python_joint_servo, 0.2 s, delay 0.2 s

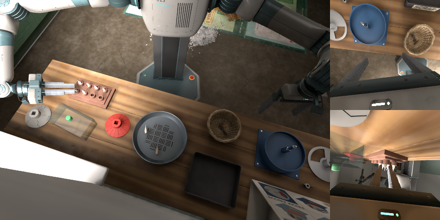R joints 90 80 -118 80 -20 94 -122, 410 -459 60, -26 90 -34, -96 -27 0, 21. L joints 72 65 -49 110 91 -115 43, 521 431 159, 0 0 -100, 0 -100 0, 128. Torso joints 605. Base. Camera 847 -25 851, -40 1 -91, -4 100 2
right.servo_j([1.567, 1.392, -2.057, 1.402, -0.353, 1.649, -2.127])
right.gripper.move(0.021)
left.servo_j([1.251, 1.128, -0.862, 1.923, 1.584, -2.007, 0.750])
left.gripper.move(0.128)
torso.move(0.605)
base.move(0.000, 0.000, 0.000)

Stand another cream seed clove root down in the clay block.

right.servo_j([1.733, 1.319, -1.970, 1.555, -0.619, 1.615, -1.910])
left.servo_j([1.251, 1.127, -0.863, 1.922, 1.584, -2.007, 0.749])
